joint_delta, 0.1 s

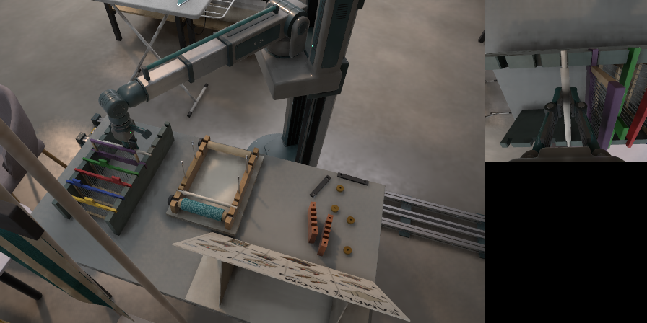R joints -26 90 141 141 0 -90 58, 715 330 114, 0 0 -100, 52 85 0, 11. Torso joints 704. Base. Camera 491 1188 1109, -13 -58 -81, -97 22 -1

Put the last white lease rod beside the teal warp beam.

R500523500500500477500489 B500500500
